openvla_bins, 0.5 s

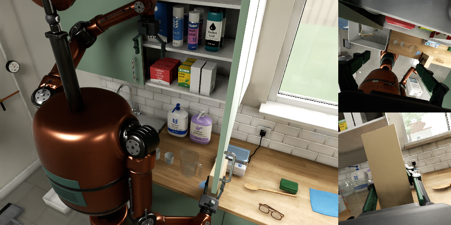R 268 365 1387, 40 -76 51, 91 25 -34, 59. L -100 -296 1303, 0 80 59, 91 25 -34, 138. Camera 1261, 0 -80 -60

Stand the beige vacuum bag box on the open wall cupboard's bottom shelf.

127 112 119 128 128 128 106 128 128 128 128 128 128 255
